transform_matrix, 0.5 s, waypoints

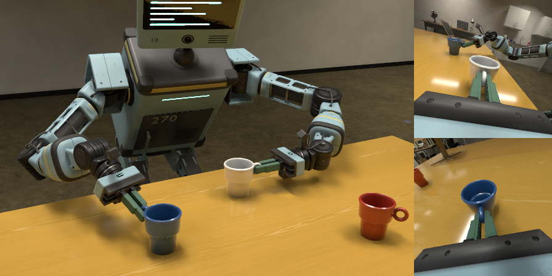R 726 -311 65, 80 38 -47, 42 -91 0, 9. L 600 56 70, -1 -100 -5, -100 2 0, 9. Camera 1703 -601 621, -86 39 -34, 41 91 2
right matrix: 0.430 0.424 0.797 0.726 0.196 -0.906 0.375 -0.311 0.881 -0.005 -0.472 0.065; gripper: 0.009
left matrix: -0.005 -1.000 -0.015 0.600 -0.052 0.015 -0.999 0.056 0.999 -0.004 -0.052 0.070; gripper: 0.009

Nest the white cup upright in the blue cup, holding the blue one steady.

right matrix: 0.431 0.423 0.797 0.726 0.195 -0.906 0.376 -0.311 0.881 -0.007 -0.473 0.065; gripper: 0.000
left matrix: 0.001 -0.999 0.042 0.605 -0.048 -0.042 -0.998 0.044 0.999 -0.001 -0.048 0.127; gripper: 0.000
